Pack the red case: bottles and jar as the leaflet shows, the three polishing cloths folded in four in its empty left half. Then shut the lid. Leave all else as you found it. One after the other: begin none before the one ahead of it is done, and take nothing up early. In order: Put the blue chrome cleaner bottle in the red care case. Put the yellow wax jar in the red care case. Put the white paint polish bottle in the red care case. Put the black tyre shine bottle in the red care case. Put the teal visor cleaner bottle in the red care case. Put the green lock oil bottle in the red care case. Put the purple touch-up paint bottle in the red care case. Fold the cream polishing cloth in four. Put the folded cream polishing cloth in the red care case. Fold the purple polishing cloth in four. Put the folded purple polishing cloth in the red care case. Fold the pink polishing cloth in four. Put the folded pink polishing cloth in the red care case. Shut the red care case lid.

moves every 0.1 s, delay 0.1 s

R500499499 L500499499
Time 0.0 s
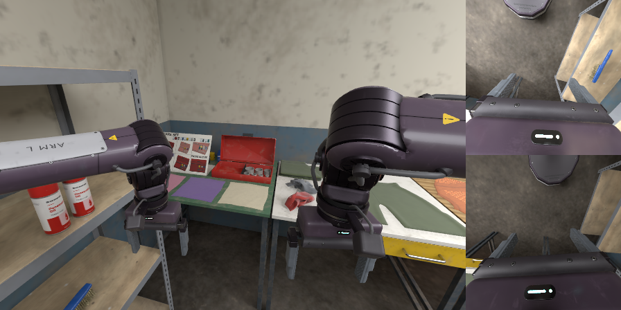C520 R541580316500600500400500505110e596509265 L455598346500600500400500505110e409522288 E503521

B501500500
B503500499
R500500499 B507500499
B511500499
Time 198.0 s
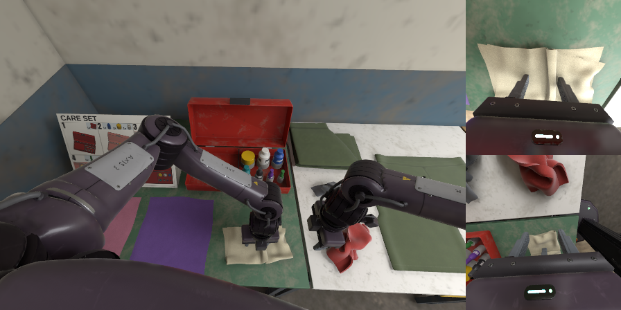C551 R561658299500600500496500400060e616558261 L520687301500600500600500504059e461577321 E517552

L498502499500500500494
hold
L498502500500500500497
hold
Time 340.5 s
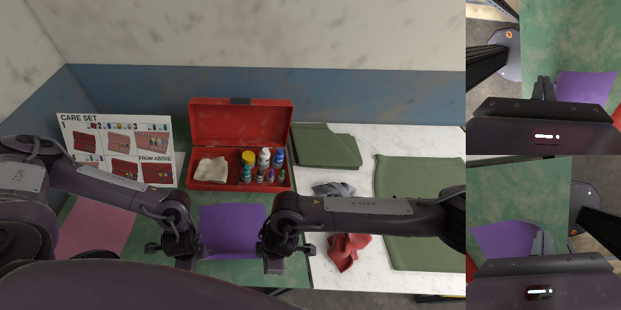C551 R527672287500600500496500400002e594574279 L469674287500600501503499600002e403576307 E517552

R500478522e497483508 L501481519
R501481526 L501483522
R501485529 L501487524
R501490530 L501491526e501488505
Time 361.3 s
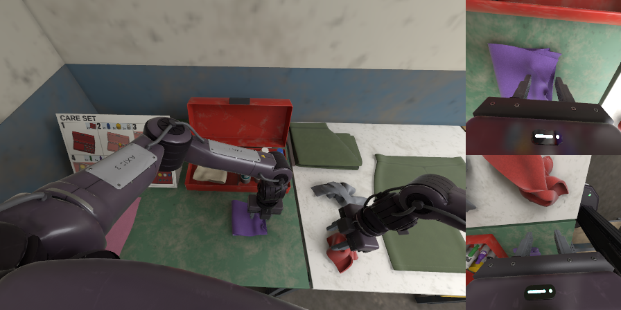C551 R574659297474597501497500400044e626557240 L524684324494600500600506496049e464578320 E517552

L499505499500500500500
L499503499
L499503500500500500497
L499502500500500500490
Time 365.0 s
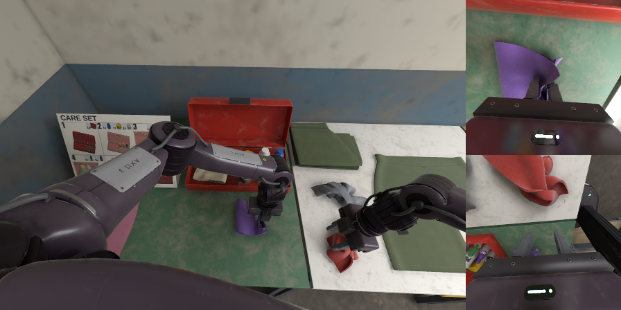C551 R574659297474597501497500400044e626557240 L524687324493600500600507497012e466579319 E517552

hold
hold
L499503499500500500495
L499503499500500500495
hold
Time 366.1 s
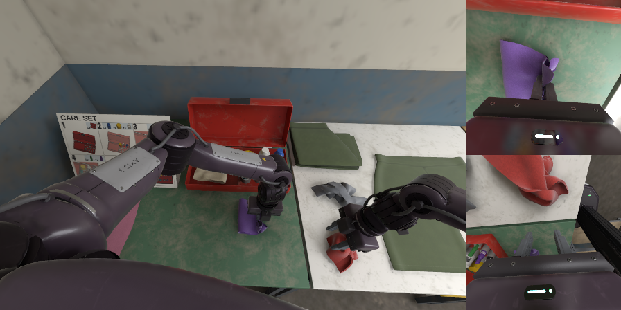C551 R574659297474597501497500400044e626557240 L524687324493600500600507497004e466579319 E517552

hold
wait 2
L499498499500500499500e500496502
L498491499
L498485499500500498500
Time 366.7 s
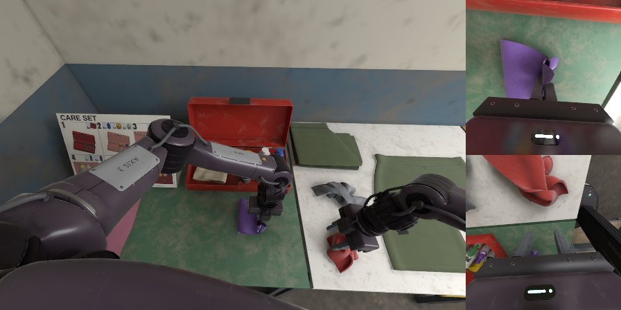C551 R574658297474597501497500400044e626557240 L524686324494600500600506496004e466578320 E517552

L498480499500500497500
L497479499
L498479499500500498500
L499479500500500498500
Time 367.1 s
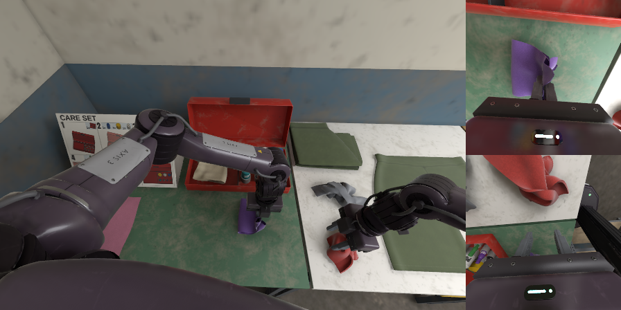C551 R574658297474597501497500400044e626557240 L524677324497600501600503496004e461574322 E517552

L498480499499500498500
L498484499499500498500
L499488500
hold
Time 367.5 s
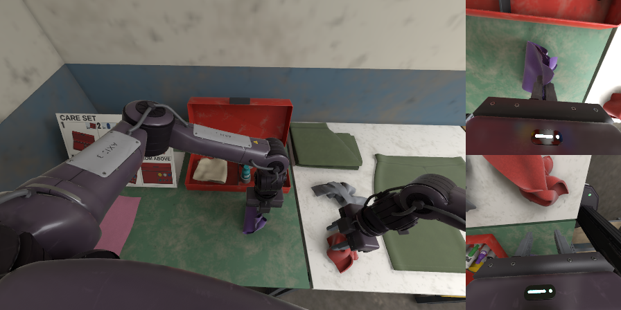C551 R574658297474597501497500400044e626557240 L524670324500600500600500496004e457570324 E517552

L499498499
hold
hold
hold
L496493500
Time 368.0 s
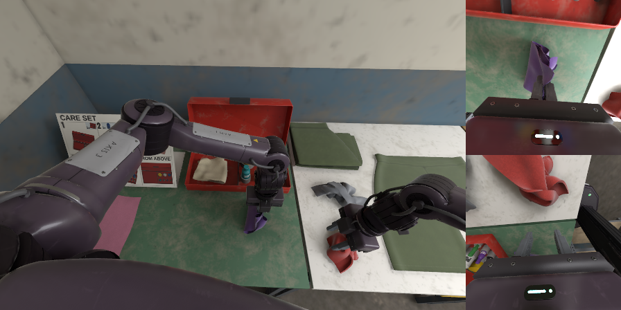C551 R574658297474597501497500400044e626557240 L524669324500600500600500496004e456569324 E517552

L493487501
L490480502
L487476502500500499500
L485474503e485480505
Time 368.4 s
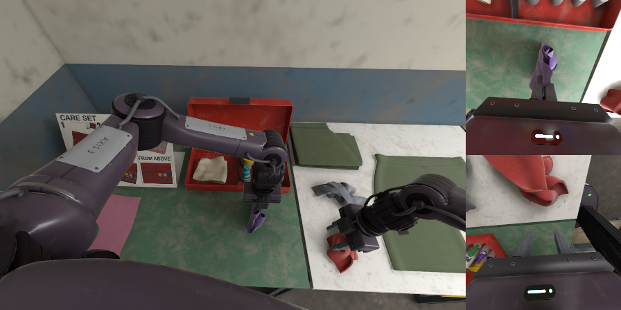C551 R574658297474597501497500400044e626557240 L521662324500600500600500496004e453567325 E517552

L485474503e489473505
L484477504
L482480504
L478484506e483483501
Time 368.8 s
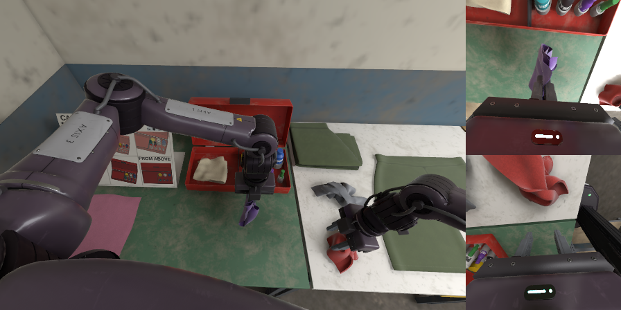C551 R574658297474597501497500400044e626557240 L514652327501600500600499496004e446558327 E517552

Re499498503 L475488507e481480501
L473491507e480487499
L472494507
L471496508
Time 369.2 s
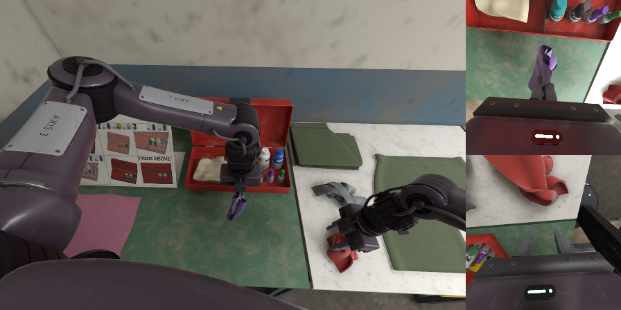C551 R574658297474597501497500400044e626556240 L504647330501600500600499496004e437550327 E517552

L472495509
L472495509
L471495509
L472496509
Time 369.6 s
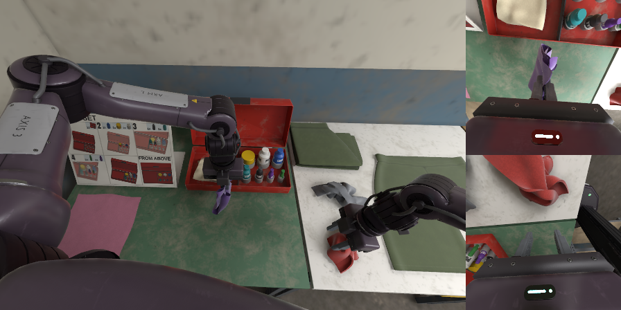C551 R574658297474597501497500400044e626556240 L492645334501600500600499496004e425548324 E517552

L474497511
L476497514
L479497517501500500500e490494495
L482498520
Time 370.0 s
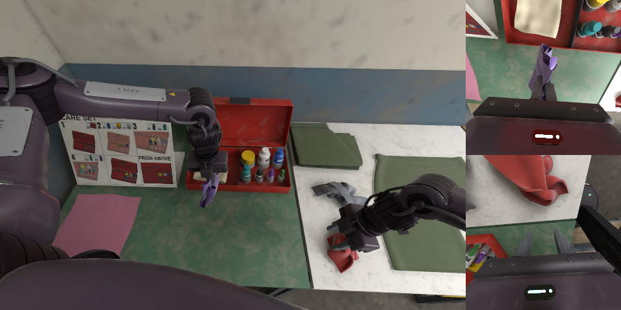C551 R574658297474597501497500400044e627557240 L481644340501600500600499496004e415547321 E517552

L485499522
L486500524
L487500526
L488500526
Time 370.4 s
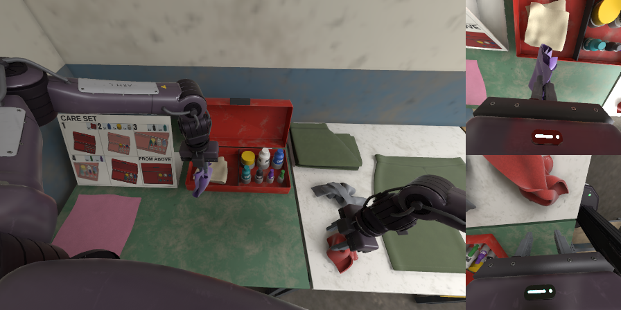C551 R574659297474597501497500400044e626557240 L475644349501600500600499496004e413547319 E517552

L489500526
L490502526
L491504525
L492507524
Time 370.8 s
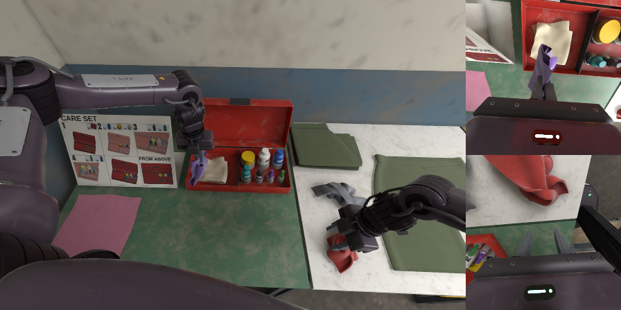C551 R574659297474597501497500400044e627557240 L470645361501600500600499496004e415547320 E517552

L494510523
L496513523
L498514522
L498512518
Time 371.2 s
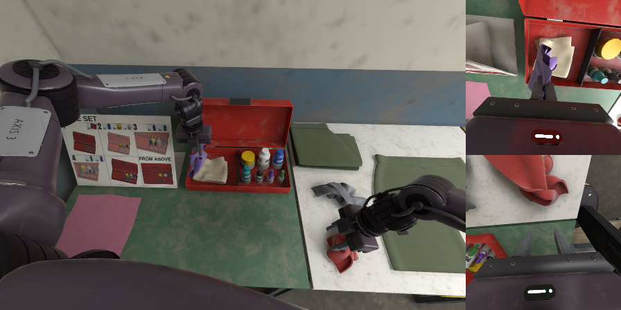C551 R574659297474597501497500400044e627557240 L467651373501600500600499496004e420549323 E517552

L499509512
L499504505
hold
hold
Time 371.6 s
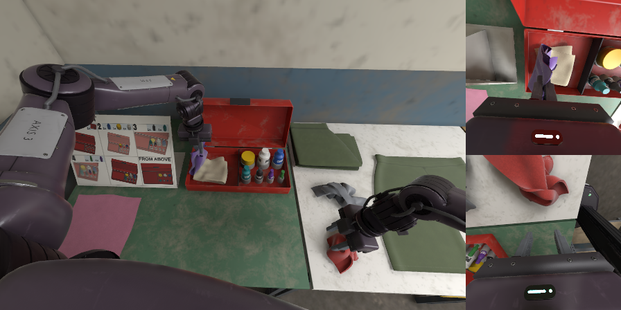C551 R574659296474597501497500400044e626557239 L467654378501600500600499496004e425552324 E517552

hold
L500500499
hold
hold
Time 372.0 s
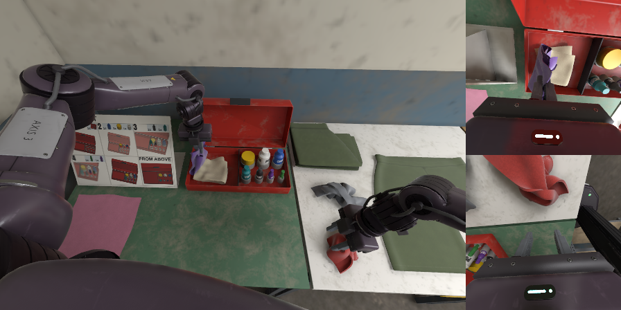C551 R574659297474597501497500400044e627557240 L467654378501600500600499496004e425552324 E517552

hold
hold
hold
L500498498
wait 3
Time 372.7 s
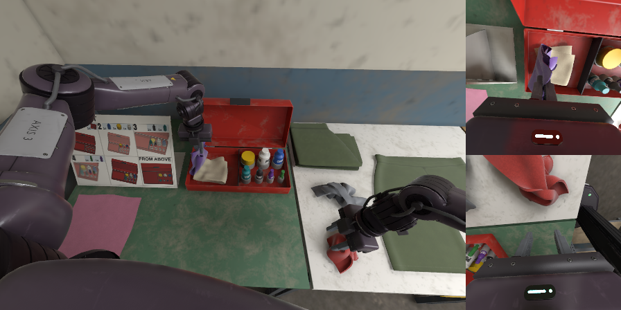C551 R574659297474597501497500400044e626557240 L467654378501600500600499496004e425552324 E517552

L500502498500500501500
L500505498
L500508499
L501510500
L502512499
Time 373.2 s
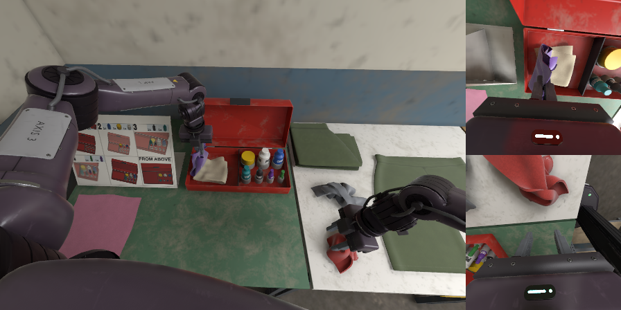C551 R574659297474597501497500400044e626557240 L468656378500600500600500496004e427553325 E517552

L504513499500500500500
L505515499
L508515499
L510514498
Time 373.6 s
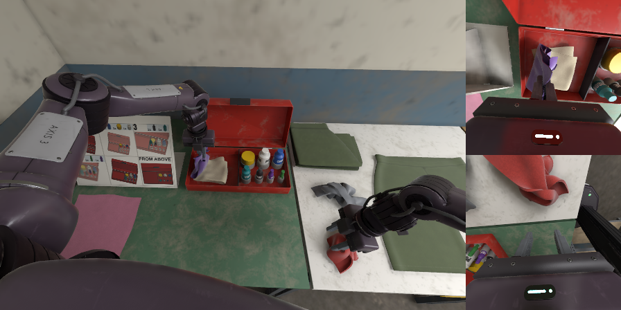C551 R574659297474597501497500400044e626557240 L469663378500600500600500496004e430557325 E517552

L512513498
L514513498
L516512498
L516511498
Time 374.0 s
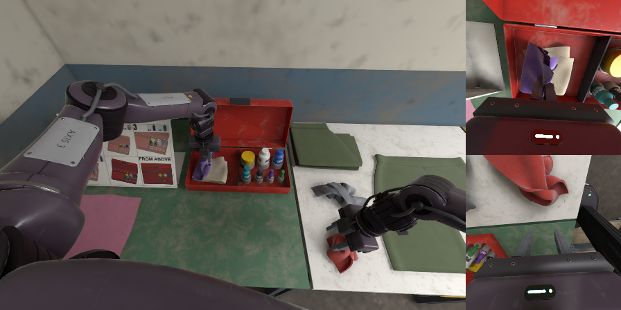C551 R574659297474597501497500400044e626557240 L475669378500600500600500496004e437561326 E517552

L515510498
L512509498
L510509498
L508509499
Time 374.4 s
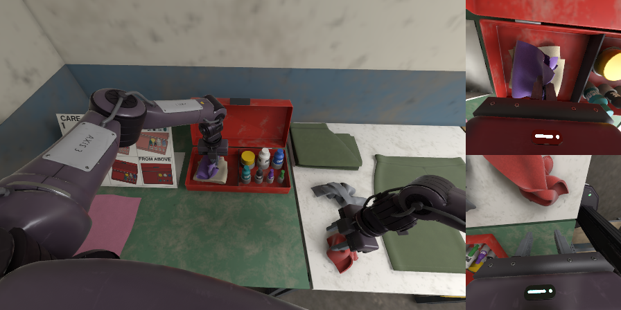C551 R574659297474597501497500400044e626557240 L481674378500600500600500496004e444565326 E517552

L505509498
L503507498
L502505499
hold
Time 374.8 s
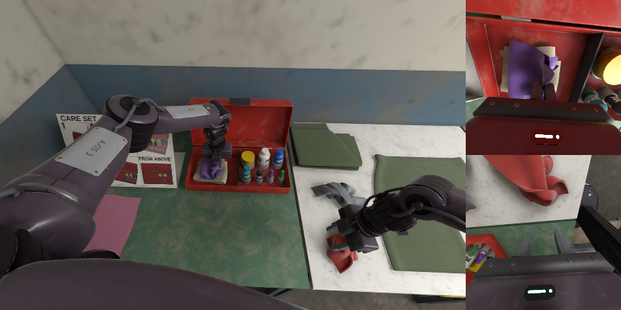C551 R574659297474597501497500400044e626557240 L484678378500600500600500496004e448569325 E517552

hold
hold
L501499498500500500515
L504500498500500500516
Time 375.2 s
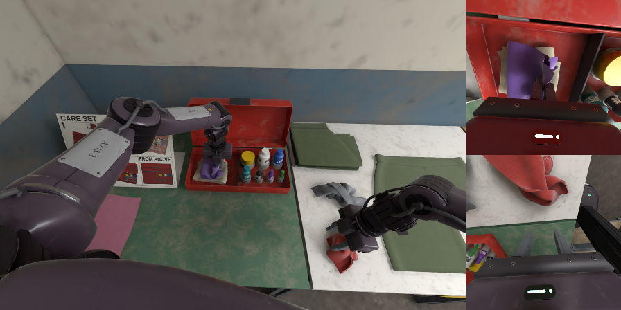C551 R574659297474597501497500400044e626557240 L485679378500600500600500496004e449569325 E517552

L504501498
L503500498500500499523
L503500498
L503500498
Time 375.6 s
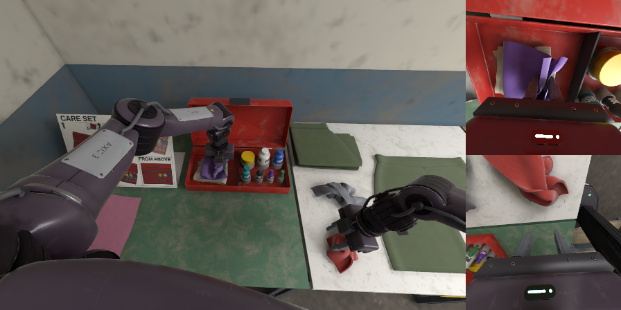C551 R574659297474597501497500400044e626557240 L487680377500600500600500496026e451570325 E517552

L504500499
L506499498
L509499498
L511500498
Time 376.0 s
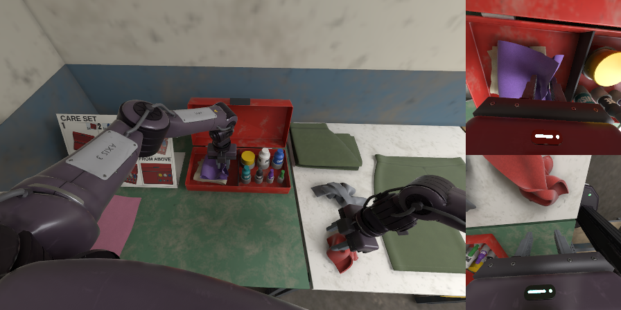C551 R574659297474597501497500400044e626557240 L490680377500600500600500496027e453571324 E517552

L510500497
L506499497
L502493498
L499486498
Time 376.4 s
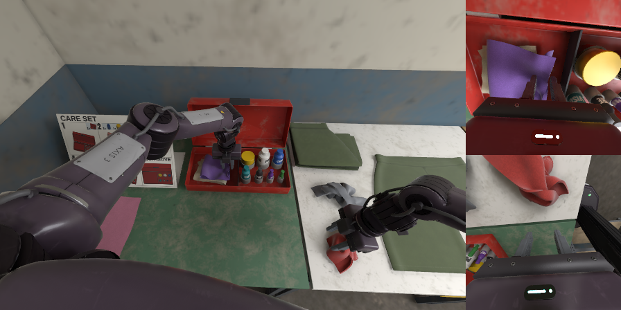C551 R574659297474597501497500400044e626557240 L494680377500600500600500496027e458572323 E517552

L495479498
L492475496500500500503
L486476494
L481478493500500500506
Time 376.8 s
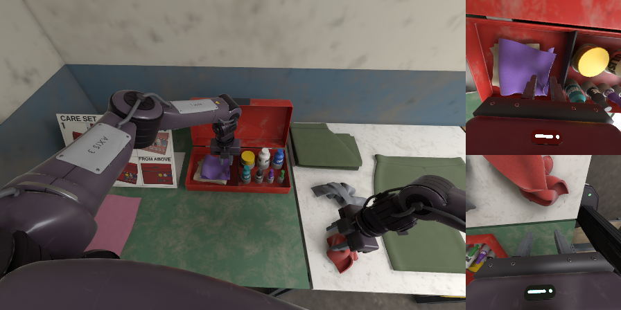C551 R574659297474597501497500400044e626557240 L492671377500600500600500496027e451566326 E517552

L478480492
L478481492500500500507
L482484492
L488488495
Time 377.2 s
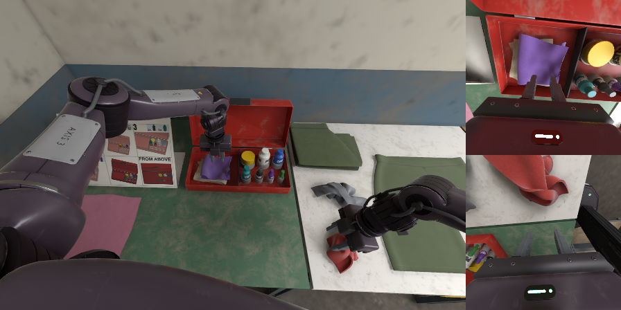C551 R574659297474597501497500400044e626557240 L483662374500600501600500496027e438559326 E517552

L494494497
hold
hold
hold
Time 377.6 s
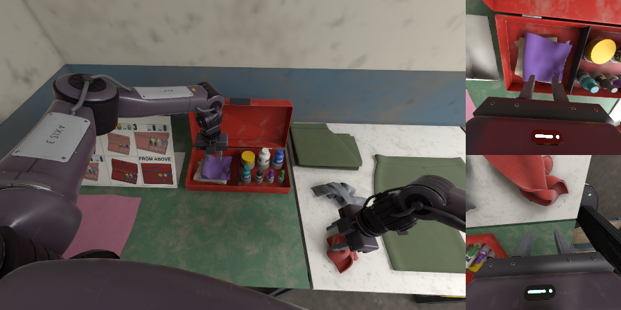C551 R574659297474597501497500400044e626557240 L481660373500600500600500496034e433557326 E517552

hold
L496500493500497500505
L494500486500493500506
L492500480500490500500
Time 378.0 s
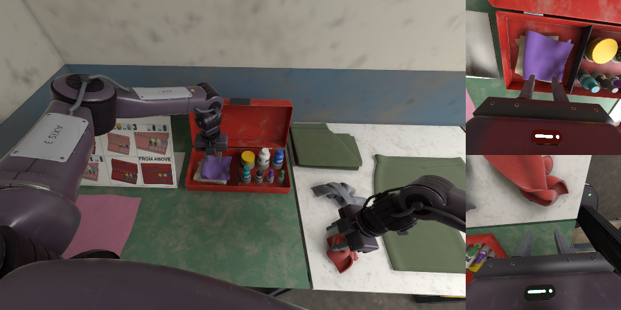C551 R574659297474597501497500400044e626557240 L480661371500600500600500499034e432557326 E517552

L491500475500488500510
L489501473500487500500
L489501473500486499504
L489501473499486499500
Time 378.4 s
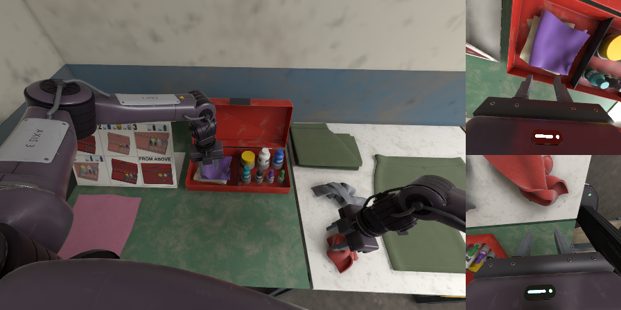C551 R574659297474597501497500400044e626557240 L476661361500600500598500518048e423558323 E517552

L489501473499487500505e483500493
L490501474500487500500e486500494
L489501475500486500504
L486502475500486500500
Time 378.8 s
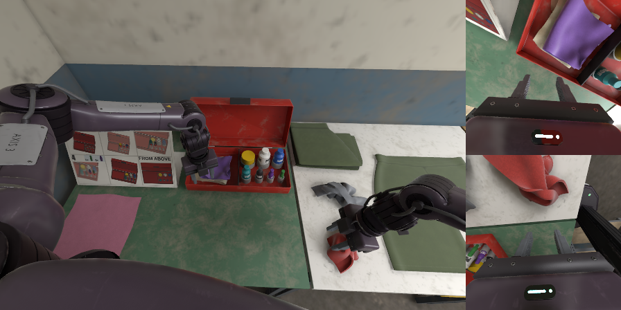C551 R574658297474597501497500400044e627557240 L473661351500600500593500536053e414558319 E517552

L483503477500487500506
L479504480499487500500
L477504482499487500505
L476505482500486500500
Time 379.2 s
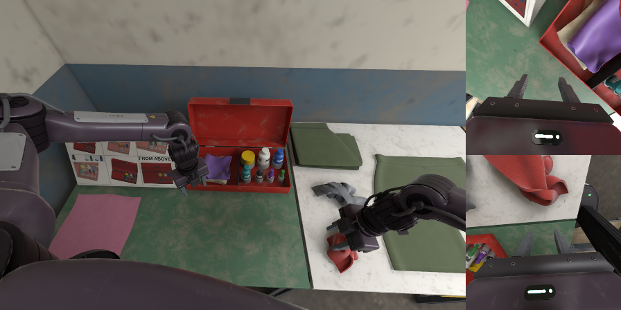C551 R574658297474597501497500400044e627557240 L464663340500600500582500557068e405559314 E517552

L476506483500486500505
L476505483500487500500
L475505483500487500505
L476506483500487500500
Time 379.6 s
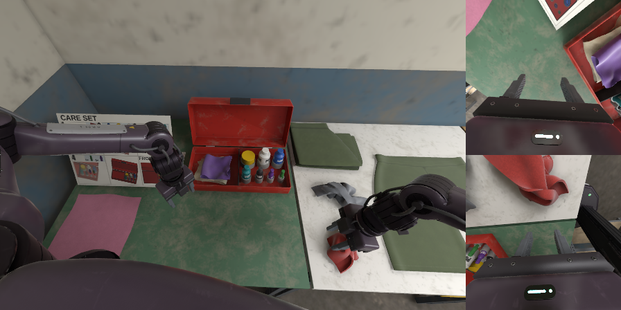C551 R574658297474597501497500400044e627557240 L454665333500600500569500573078e396559307 E517552

L476506483500487500506
L476505483500486500500
L475505483500486500505
L475506484500487500500
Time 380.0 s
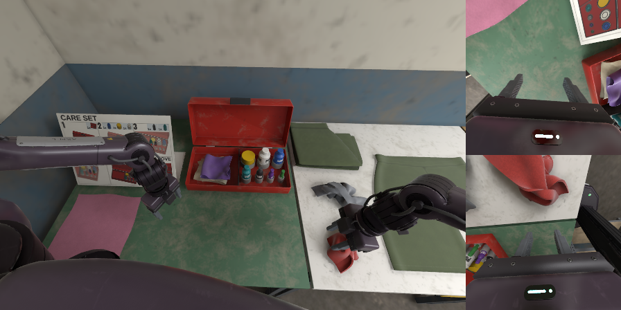C551 R574658297474597501497500400044e627557240 L443668326501600500552500586089e388558298 E517552

L473507484500487500505
L471508487500487500500
L468509489500487500505
L466510491500488500500
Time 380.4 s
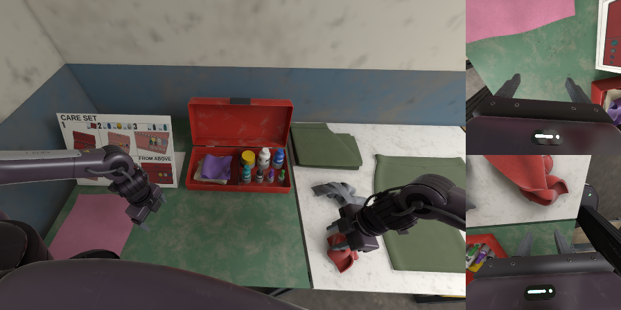C551 R574658297474597501497500400044e627557240 L431672320500600500534500594099e382556289 E517552

L464511492500488500505
L464511493500488500500
L465512493500488500504
L466515494500488500500
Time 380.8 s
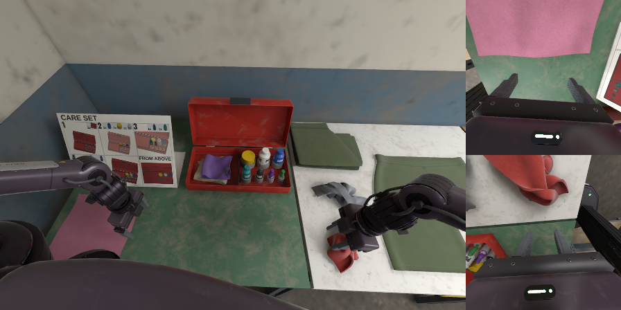C551 R574658297474597501497500400044e627557240 L415677317500600500516500599108e378554281 E517552

L469517495500490500500
L478516496500494500500
L487513498
L494510499
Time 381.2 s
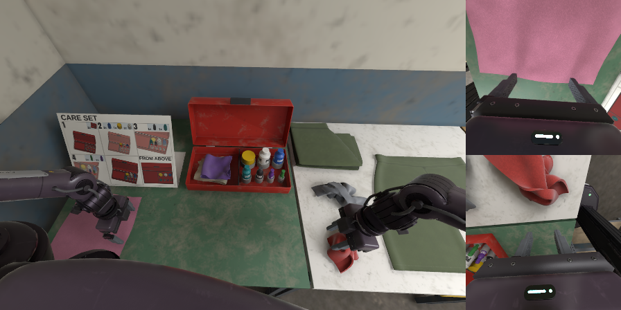C551 R575658297474597501497500400044e627557240 L403684316501600500503500600108e377554279 E517552

L499507498
L500505498
L500503499
L500502499
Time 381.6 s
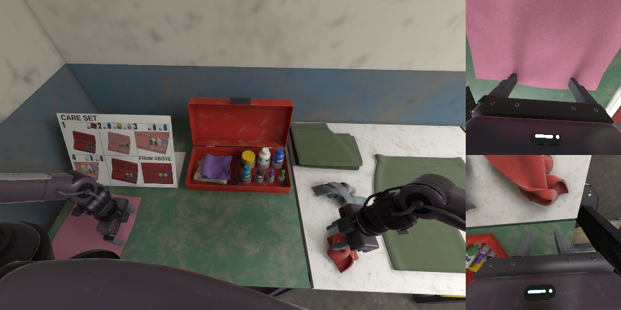C551 R574658297474597501497500400044e627557240 L402687316501600500503500600108e378555281 E517552

hold
hold
L503502499
L506502499
L510502499
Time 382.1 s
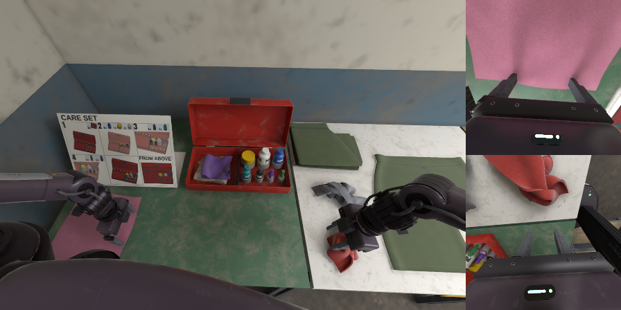C551 R574659297474597501497500400044e627557241 L402687316500600500503500600108e378555281 E517552

L513502498
L517502498
L519502498
L521502498
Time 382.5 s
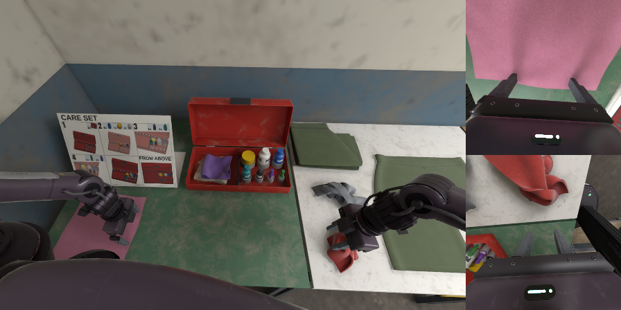C551 R574659297474597501497500400044e627557241 L408687316500600500503500600108e379556282 E517552

L523502498e506504513
L525502498
L527502498
L529502497
